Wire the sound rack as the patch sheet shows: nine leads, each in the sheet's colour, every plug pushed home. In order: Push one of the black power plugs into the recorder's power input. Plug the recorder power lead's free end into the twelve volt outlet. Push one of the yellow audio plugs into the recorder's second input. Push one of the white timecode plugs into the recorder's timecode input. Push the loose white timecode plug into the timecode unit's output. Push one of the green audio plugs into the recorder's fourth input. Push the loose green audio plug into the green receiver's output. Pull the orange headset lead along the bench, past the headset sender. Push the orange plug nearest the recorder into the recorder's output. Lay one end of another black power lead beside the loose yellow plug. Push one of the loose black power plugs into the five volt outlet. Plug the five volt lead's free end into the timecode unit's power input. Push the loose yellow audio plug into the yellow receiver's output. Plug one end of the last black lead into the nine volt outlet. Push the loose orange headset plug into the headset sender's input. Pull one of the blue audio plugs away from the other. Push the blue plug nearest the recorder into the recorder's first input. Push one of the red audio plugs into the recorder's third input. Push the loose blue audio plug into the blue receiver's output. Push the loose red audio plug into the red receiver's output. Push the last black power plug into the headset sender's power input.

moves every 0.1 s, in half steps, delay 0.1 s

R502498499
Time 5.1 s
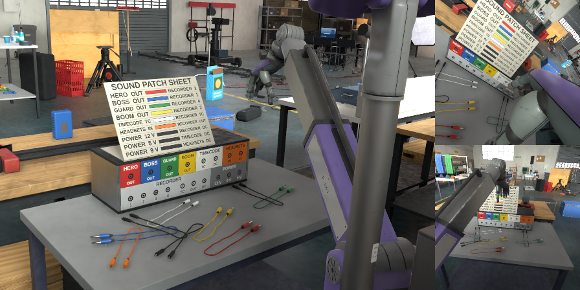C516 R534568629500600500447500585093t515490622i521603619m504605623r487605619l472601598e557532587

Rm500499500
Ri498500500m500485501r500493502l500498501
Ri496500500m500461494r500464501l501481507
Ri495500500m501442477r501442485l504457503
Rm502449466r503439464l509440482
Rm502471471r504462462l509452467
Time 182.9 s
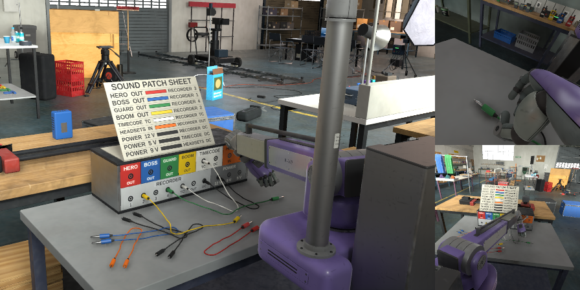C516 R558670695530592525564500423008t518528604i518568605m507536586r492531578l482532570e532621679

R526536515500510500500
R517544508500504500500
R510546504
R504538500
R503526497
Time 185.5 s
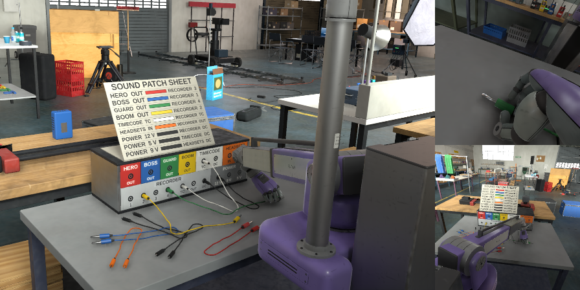C516 R564687696532592522558499419008t518528604i518568605m507536586r492531578l482532570e536636682

R502508499
R502498499
hold
hold
hold
hold
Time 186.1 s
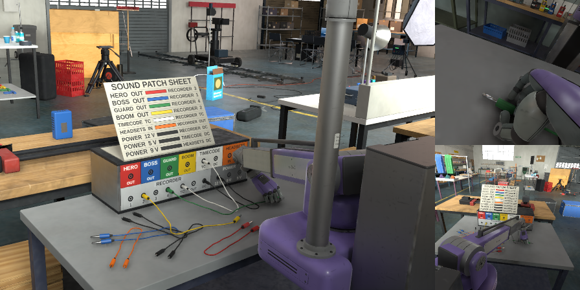C516 R564687696532592522558499419008t518528604i518568605m507536586r492531578l482532570e536636682

hold
Rt500501500i500499500
Rt500504500i501496500
Rt500505500i501495500
Ri501495499
Ri500495499
Ri500495499
Ri501495499
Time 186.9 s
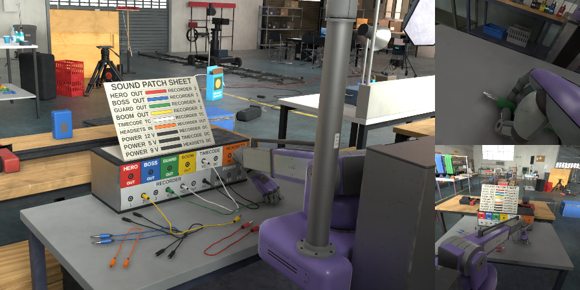C516 R564687696532592522558499419000t518533604i519560604m507536586r492531578l482532570e536636682

Rt500500499i500499499r500500499
R500500500t500503498i500498498m500499496r500499496l501500497
Rm500498496l501499496
Rt500504498i501496498m500498496r500499496
R501502497t500503499m500498496r500499496l501499496
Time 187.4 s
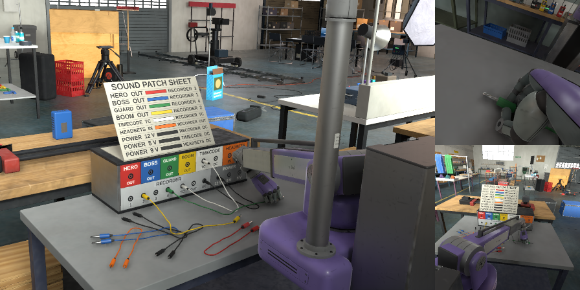C516 R564687697532592522558499419000t518534603i519560604m507534583r492531575l483531567e536636683

Rm500498496r500499496l501499496
Rm500499496r500499496l501500496
Rm500499496r500499496l501500497
Rm500499496r500499496l501500498
Rm500499496r500499496l500500498
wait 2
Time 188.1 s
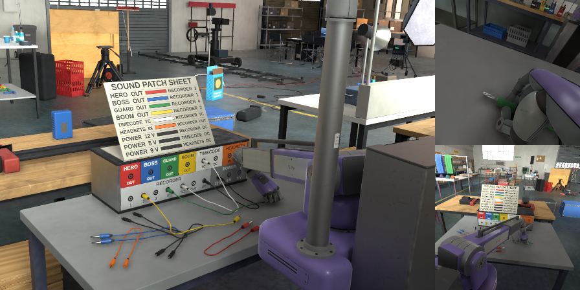C516 R564687696532592522558499419000t518535604i519560604m507532574r492529568l483530560e536636683

R500490500t500504498i501494497m500501499r500501498
R500480500t500509495i502489494m500501500l501501501
R502470499t501515491i503483490m500501499r500501498l501501500
R503466497t501515490i503483489m500500498r499500497l501500499
R499464494t502517490i503483489m500500497r499500496
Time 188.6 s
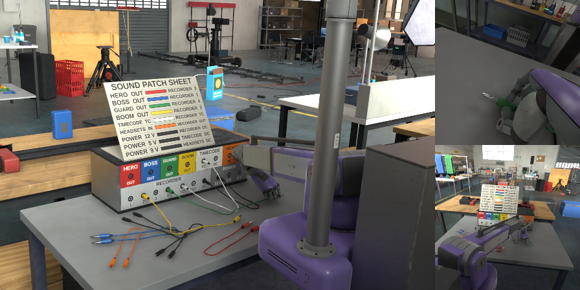C516 R564682696532592522558500419000t518535604i520558604m507533573r492529567l483531559e536632682

R498468490t502517489l500500499
R495468487500498500500m500500498r500500497
R494468485500494500500
R492468482500488500500
R489466479502480499500
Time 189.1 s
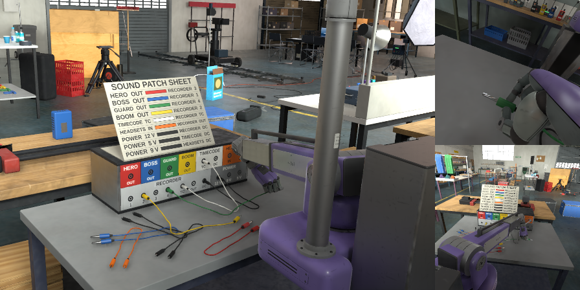C516 R562674693531592523561500421000t518535604i519558604m507533570r492529564l483531557e535625678

R484460472502474499500
R481454467500472500500
R479450461500472500500
R474452459500472500500
R470456461502472499500
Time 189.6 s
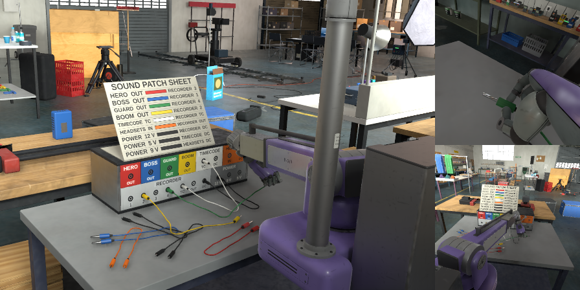C516 R557663685524592530578500438000t518535604i519558604m507533570r492529564l483531557e530615661

R465462463500472500500
R462464462500472500500
R457468460500472500500
R454472459500472500500
R452474459500470500500
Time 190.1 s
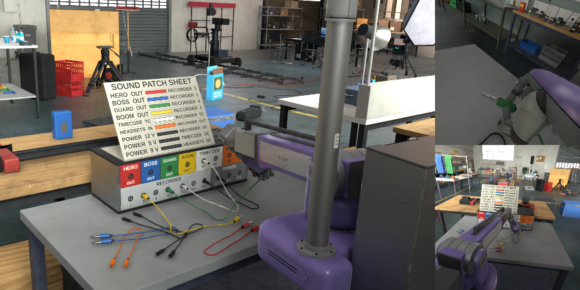C516 R546655676516592536591500459000t518535604i519558604m507533570r492529564l483531557e523608644

R448478459500470500500
R445480458500472500500
R446482460500472500500
R449484463500472500500
R447486468500472500500
